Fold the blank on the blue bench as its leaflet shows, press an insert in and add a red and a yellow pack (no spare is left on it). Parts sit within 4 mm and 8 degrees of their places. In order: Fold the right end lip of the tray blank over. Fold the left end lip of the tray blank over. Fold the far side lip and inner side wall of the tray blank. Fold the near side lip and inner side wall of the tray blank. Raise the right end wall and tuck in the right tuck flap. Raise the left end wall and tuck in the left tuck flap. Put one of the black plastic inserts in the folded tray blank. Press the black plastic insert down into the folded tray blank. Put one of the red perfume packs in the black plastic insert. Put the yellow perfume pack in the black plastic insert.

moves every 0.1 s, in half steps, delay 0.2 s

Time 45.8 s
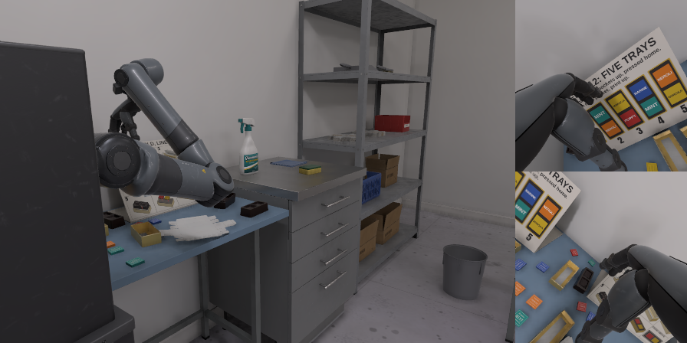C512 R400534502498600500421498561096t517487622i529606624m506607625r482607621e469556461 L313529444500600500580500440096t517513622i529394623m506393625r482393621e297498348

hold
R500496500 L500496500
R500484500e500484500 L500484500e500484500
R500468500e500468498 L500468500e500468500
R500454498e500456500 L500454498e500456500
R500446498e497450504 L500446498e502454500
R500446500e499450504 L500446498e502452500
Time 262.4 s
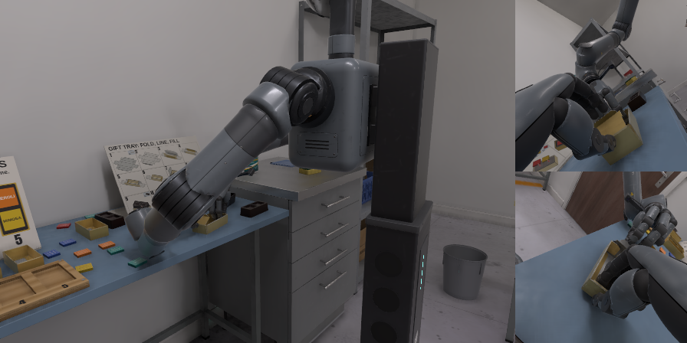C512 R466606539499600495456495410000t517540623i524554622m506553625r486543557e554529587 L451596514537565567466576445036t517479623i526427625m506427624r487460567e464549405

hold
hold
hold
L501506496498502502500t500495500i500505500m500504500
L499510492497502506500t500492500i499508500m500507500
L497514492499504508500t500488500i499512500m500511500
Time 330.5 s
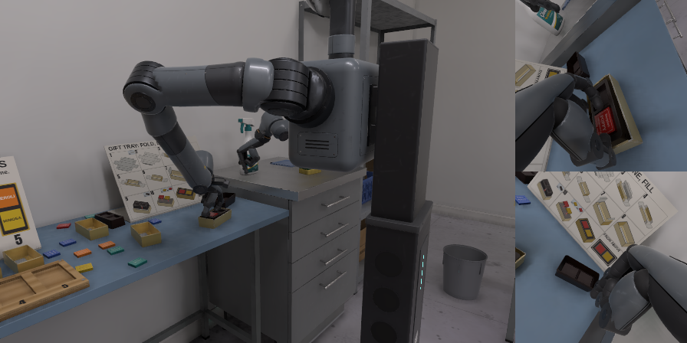C512 R487573584498600500411498546000t523544580i523547624m506544575r487540567e599513590 L458601534482598504474499403024t517482608i526427609m506456569r487460562e440497443

hold
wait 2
L500488500
L497470495500498502500
L479452475500492502500i500501500m500500501r500500501
L460442452500486500500m500500502r500500502
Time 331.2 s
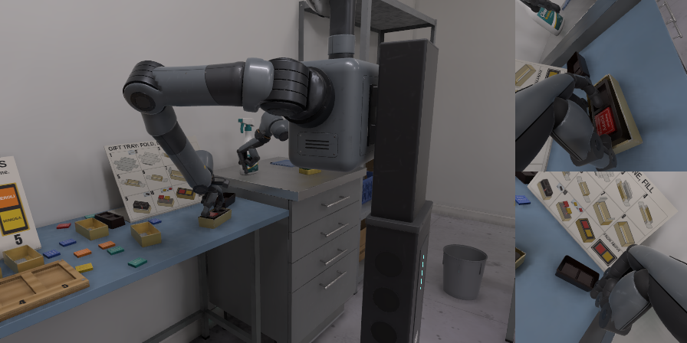C512 R487573584498600500411498546000t523544580i523547624m506544575r487540567e599513590 L458600534482598504474499403027t517483608i527423609m506456571r487460563e440496443

L442450436500478500500m500500503r500500503
L433468426500472500500i500501500
L430482422502468500500e509482420
L428488419502468500500e513488421
L430490422500468500500
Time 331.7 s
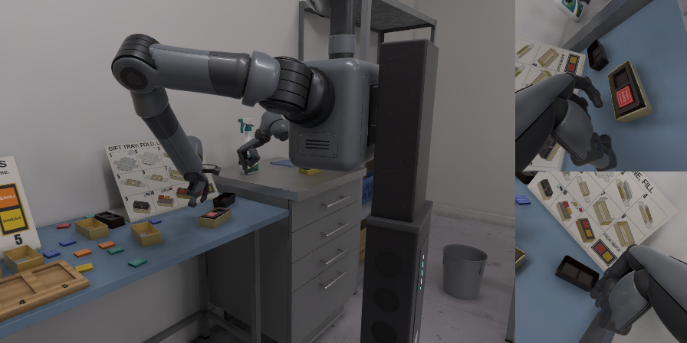C512 R487573584498600500411498546000t523544580i523547624m506544575r487540567e599513590 L446588522480598501490499401027t517483608i527424609m506456574r487460566e441485428

L430494422500468500500
L428498421502468500500
L426500421502468500500
L426504421500468500500
L428506421500468500500
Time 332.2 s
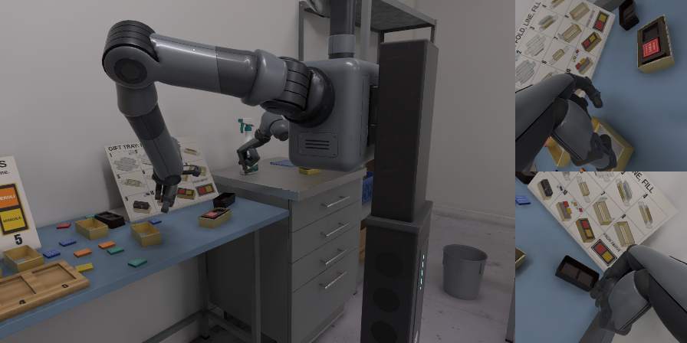C512 R487573584498600500411498546000t523544580i523547624m506544575r487540567e599513590 L427586501481598497520501402026t517483608i527425609m506456575r487460567e445484408

L430508422500468500500
L430510422502468500500e516506470
L430514422502468500500
L428520419502468502500
L430528422500468502500
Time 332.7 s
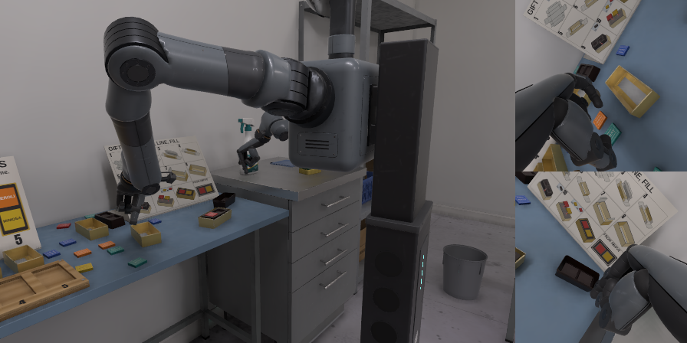C512 R487573584498600500411498546000t523544580i523547624m506544575r487540567e599513590 L407588480483598493548502412026t517483608i527425609m506456575r487460567e450485396

L432534424500470500500
L438550435502482500500
L453560447500494502500
L474544468
L491514491
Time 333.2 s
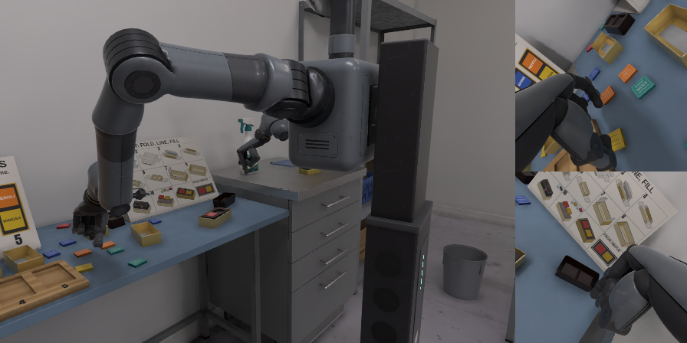C512 R487573584498600500411498546000t523544580i523547624m506544575r487540567e599513590 L389597460485598490569503427026t517483608i527425609m506456575r487460567e452492392

L500498500
hold
hold
hold
L498520498
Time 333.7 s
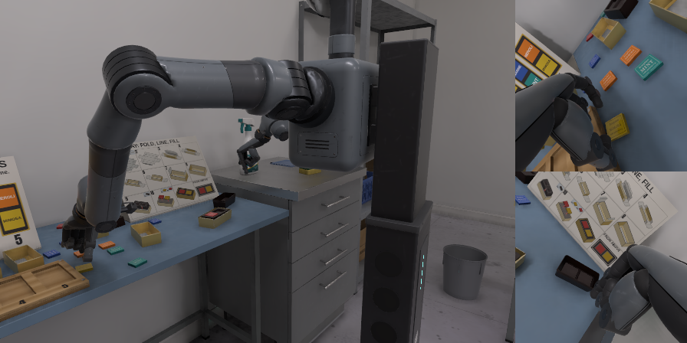C512 R487573584498600500411498546000t523544580i523547624m506544575r487540567e599513590 L385602456484598489569503428026t517483608i527425609m506456575r487460567e451496391

L499536496502500498500
L498538498
L498530500
L500522502
L502514500
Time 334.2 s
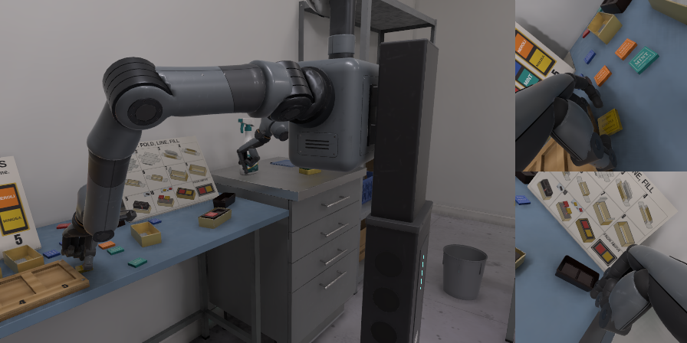C512 R487573584498600500411498546000t523544580i523547624m506544575r487540567e599513590 L385608455485598490569503428026t517483608i527425609m506456575r487460567e451501392

hold
hold
hold
Lt501497500i500503500
Lt500495500i499505500
hold
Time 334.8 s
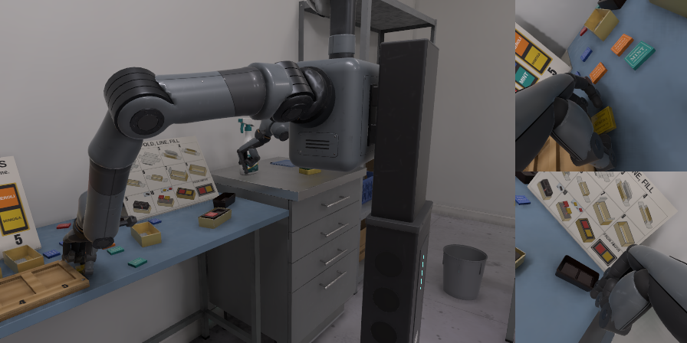C512 R487573584498600500411498546000t523544580i523547624m506544575r487540567e599513590 L385611456485598490569504428026t517483608i527425609m506456575r487460567e451504392

Li500505500
Lt500498500i499505500
hold
L500504500t500498500
Lt501500500i500501500
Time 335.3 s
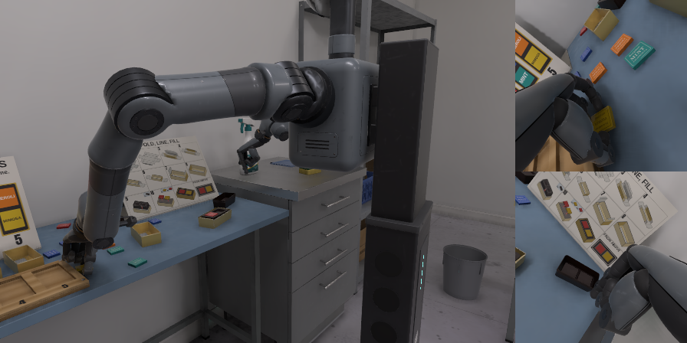C512 R487573584498600500411498546000t523544580i523547624m506544575r487540567e599513590 L385611456485598490569503428018t517478607i526432608m506456575r487460567e451505392

Lt501498499i500502499m500500497r500500497
hold
Lt501497499i500504499m500500497r500500497
Lt500497500m500500497r500500497
hold
Lt500498500m500500497r500500497
hold
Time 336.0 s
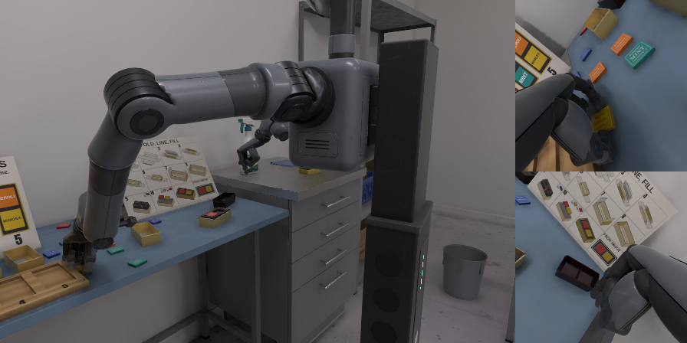C512 R487573584498600500411498546000t523544580i523547624m506544575r487540567e599513590 L385611456485598490569503428015t517476607i526433608m506456571r487460563e451505392

Lm500500497r500499498
L502502500
L502496500
L502488500m500500498r500499498
L500480500
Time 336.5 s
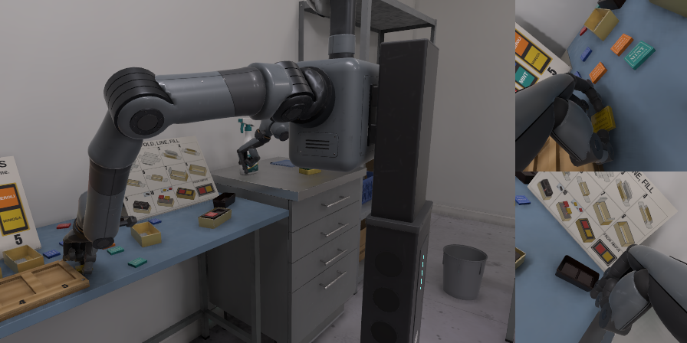C512 R487573584498600500411498546000t523544580i523547624m506544575r487540567e599513590 L385611456485598490569503428015t517476607i526433609m506456566r487459559e451504392

L502474502m500500499r500499499
Re500500500 L517456521t500500499i500502499m500500501r500500501e497454506
L533438541m500500502r500501502
L547440557498496500500m500500503r500501502
L559456567498490500500i500502500r500501502
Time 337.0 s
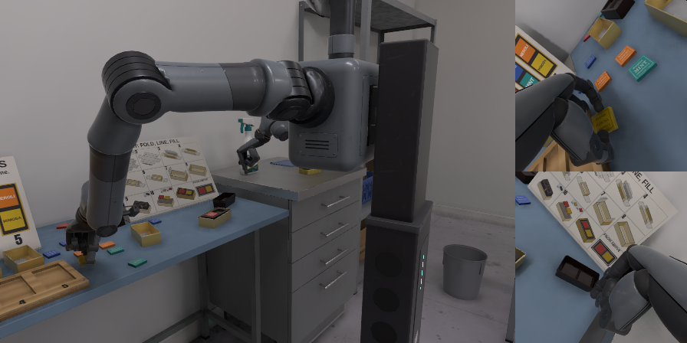C512 R486573584498600500411498546000t523544580i523547624m506544575r487540567e599513590 L387603459485598490569504428015t517476608i526433608m506456565r487458558e451498392

L563468573498486502500t501498500i500503500r500500501
L564474575498484502500
L566480576498484500500t501497499i500504499m500500499r500499499e478494541
L568484576500484500500t500496498i500505498e475494553
L568486578500486500500m500500498r500499498e474500559
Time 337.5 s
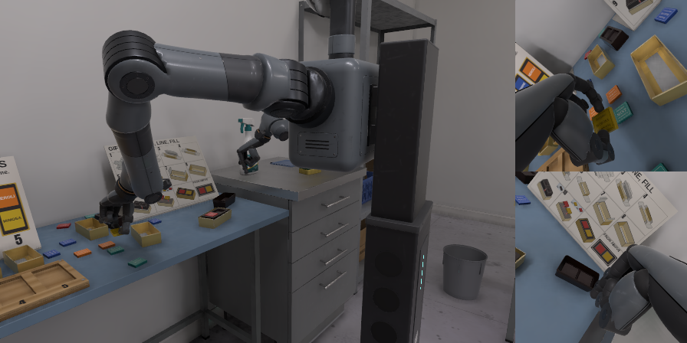C512 R487573584498600500411498546000t523544580i523547624m506544575r487540567e599513590 L403592477485598488577503436015t517476608i526434609m506456568r487459560e449490397

L566488580498486502500
L566490578498484502500
L568492578498484500500
L566494578498484500500e482516590
L568496580500486502500e487516597
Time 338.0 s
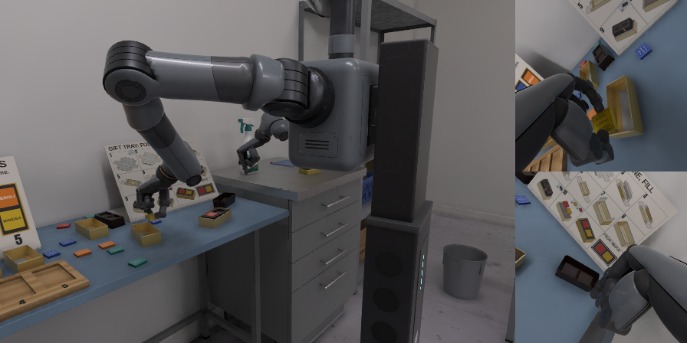C512 R487573584498600500411498546000t523544580i523547624m506544575r487540567e599513590 L421589497487598485585503448015t517476608i526434609m506456566r487458558e442491413

L566498580500486502500e494518600
L566500578498484500500e501524599
L566504578498484500500e508530600
L568508580500486502500e518530603
L566510580500486502500
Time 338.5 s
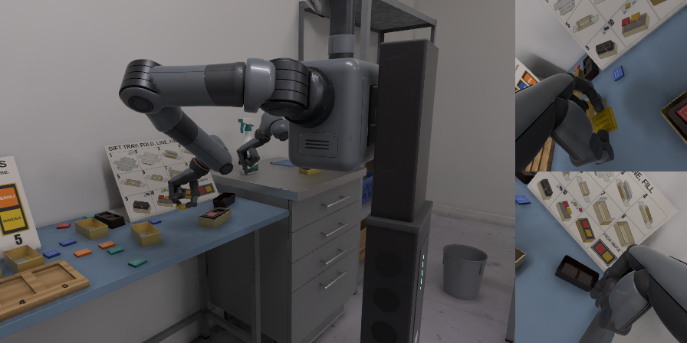C512 R487573584498600500411498546000t523544580i523547624m506544575r487540567e599513590 L440588519489598482592503461014t517476608i526434609m506456566r487458558e440496438

L564512579500486502500
L563522573500488500500
L557528566500492500500e544536579
L546536551e540532562
L532540535e532528543
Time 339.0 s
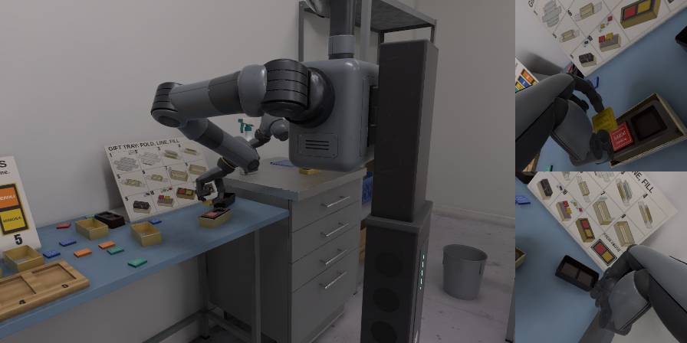C512 R487573584498600500411498546000t523544580i523547624m506544575r487540567e599513590 L457593539490597480596504472014t517476608i526434609m506456566r487458558e447506464

L514528516e516520516
L503508505
Lt501497499m500500499
Lt501498499i500504499m500500501r500501501
L500502500
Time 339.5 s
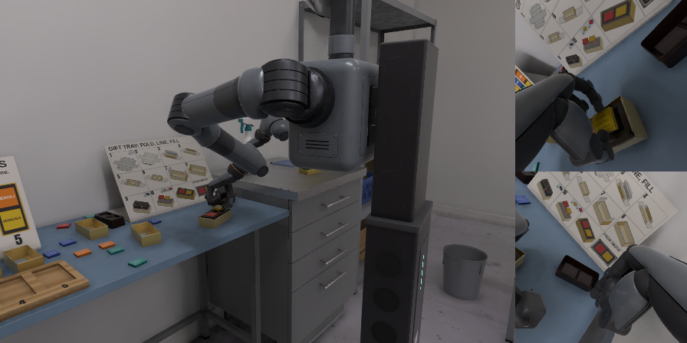C512 R487573584498600500411498546000t523544580i523547624m506544575r487540567e599513590 L463599546490597480596504473015t517476608i526434609m506456566r487458558e454512474

L498508500m500500502r500501502
L498512500m500500502
L498508500
hold
L500500500
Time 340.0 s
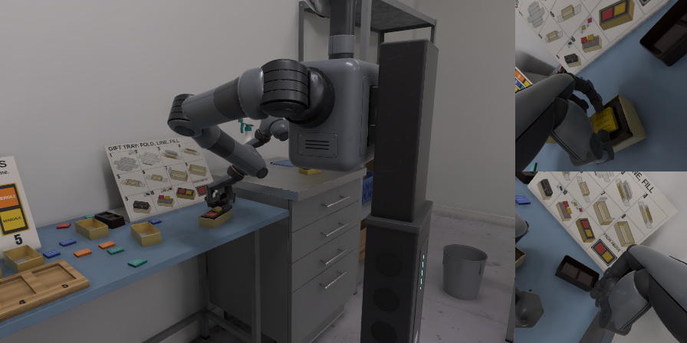C512 R487573584498600500411498546000t523544580i523547624m506544575r487540567e599513590 L462601546490597480596504473015t517476608i526434609m506456568r487459560e455513474

hold
hold
L500502500
L500504502
hold
L502502500i500503499
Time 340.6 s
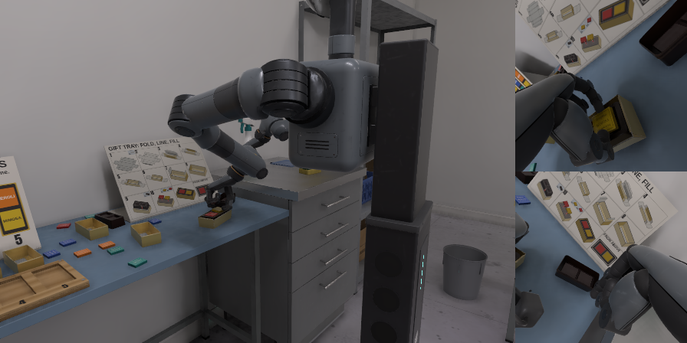C512 R487573584498600500411498546000t523544580i523547624m506544575r487540567e599513590 L462601546490597480596504473015t517476608i526434609m506456568r487459560e455514474

Lt500499500i500501500
L500502498t500501500i500499500
Lt500502500i500498500
Lt500503500i500497500
Lt500503500i500497500
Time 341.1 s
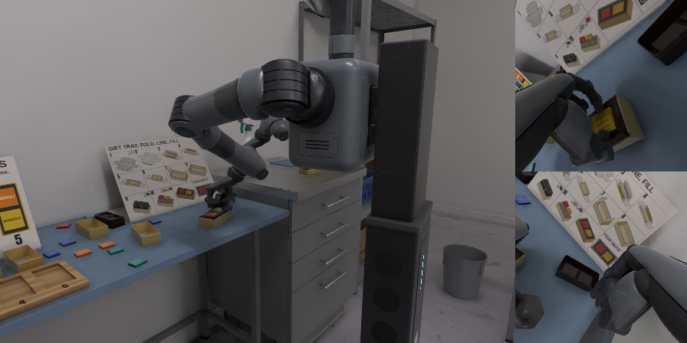C512 R487573584498600500411498546000t523544580i523547624m506544575r487540567e599513590 L462602546490597480596504473015t517476608i526434609m506456568r487459560e455514474

L500500500t500505500i500494500m500500501r500500501
Lm500500504r500501503
Li501495500m500500505r500501505
Lt501502500m500500504
Li500501500m500500503r500500503
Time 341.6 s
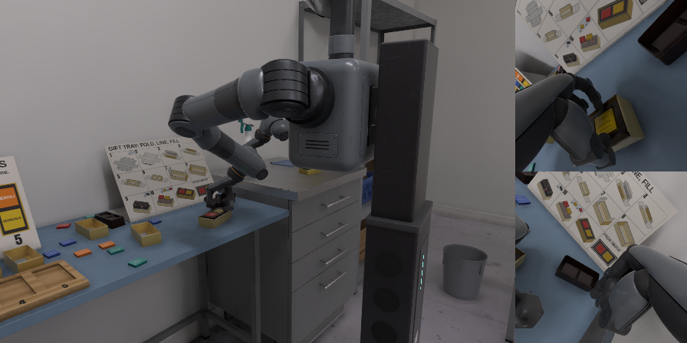C512 R487573584498600500411498546000t523544580i523547624m506544575r487540567e599513590 L462602546490597480596504473023t517481608i526428609m506456570r487459562e455514474

hold
Lt501500500r500500501
Lt500499500
hold
L500498500t500499500
L500488500
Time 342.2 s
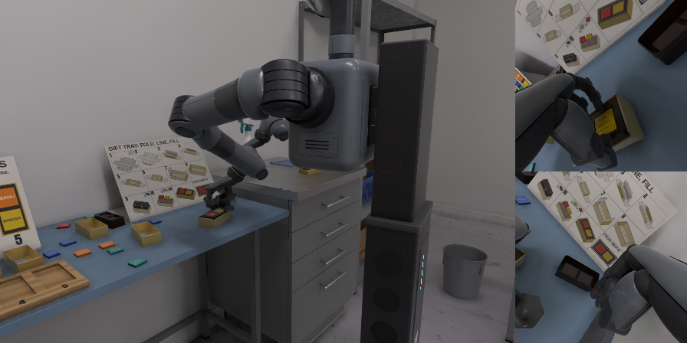C512 R487573584498600500411498546000t523544580i523547624m506544575r487540567e599513590 L462602546490597480596504473024t518482608i526427609m506456575r487460566e455514474

L498474498t500499500
L491456481500506500500t500498500
L479442461500514500500t499502500i500497500e462450454
L469444443500516500500t500508505i501491505e456442437
L463454430500516500500t499513511i501486512e458450424
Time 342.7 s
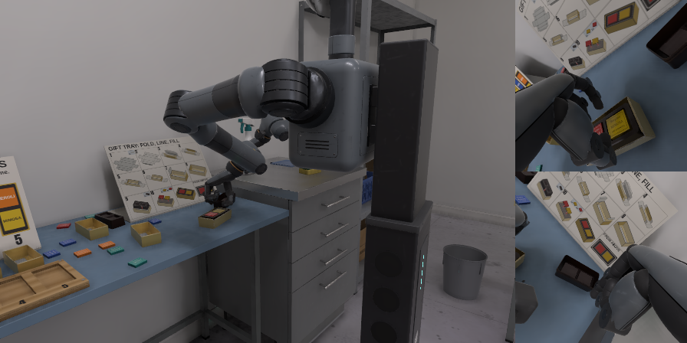C512 R487573584498600500411498546000t523544580i523547624m506544575r487540567e599513590 L461595543489597480595504470023t518481608i526427609m506456575r487460566e453511472

L462464426498516500500t500516514i501484514e463456416
L460468424498516500500t499518511i501484510e470454411
L460472424498516500500t500512505e477458406
L460474424500516500500i500495501e485460403
L460478422500516500500t500502500
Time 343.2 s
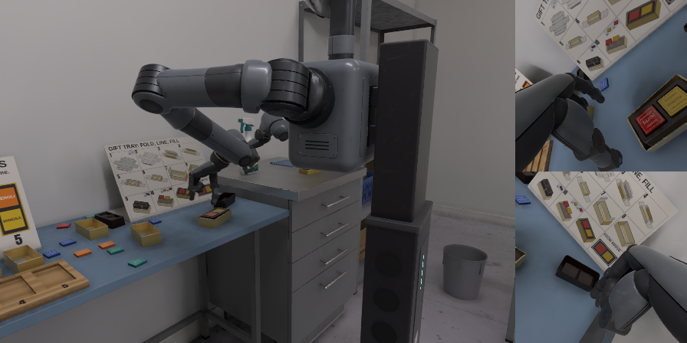C512 R486573584498600500411498546000t523544580i523547624m506544575r487540567e599514590 L451584524486597482589504455056t516503624i528404625m506456575r487460566e442497451

L460480426500516500500t500502500
L476488452
hold
L500500502498500500500
L499502504
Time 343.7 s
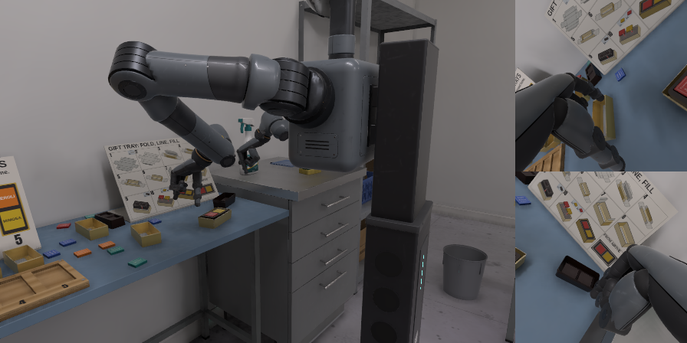C512 R486573584498600500411498546000t523544580i523547624m506544575r487540567e599513590 L442579508484598485583505445062t516507624i528401625m506456575r487460566e440489426

hold
hold
hold
hold
L498500500
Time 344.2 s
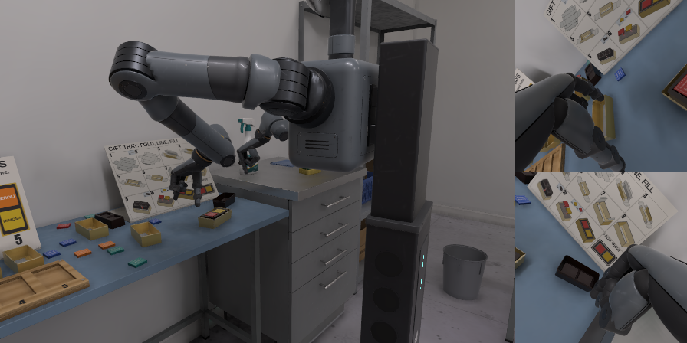C512 R487573584498600500411498546000t523544580i523547624m506544575r487540567e599513590 L442579508484597484583504445062t516507624i528401625m506456575r487460566e440489426

hold
hold
hold
Rt500501502i500503501
Rt499499516i501512503m500501511r500499505
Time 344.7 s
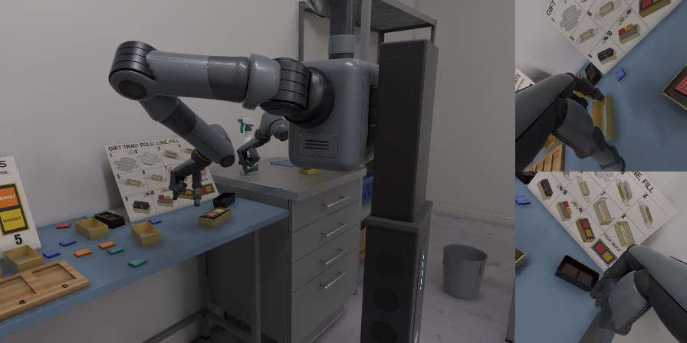C512 R487573584498600500411498546000t523544580i523547624m506544575r487540567e599513590 L442579508484597484583504445062t516507624i528401625m506456575r487460566e440489426

Rt497482537i503533505m500511531r500502526
Rt494453539i505550500m500540545r498529550
Rt495449525m500559536r496557547
Rt497462507m500551517r495557527
Rt499482498i501514496m500527502r496540504
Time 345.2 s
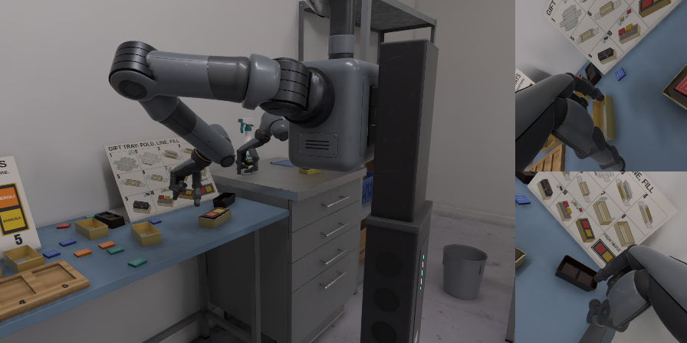C512 R487573584498600500411498546044t519516622i527587628m506567617r487552608e599513590 L442579508484597484583504445062t516507624i528401625m506456575r487460566e440489426

Rt500493498m500509499
Rr499508498
hold
Rm500501500r500502500
hold
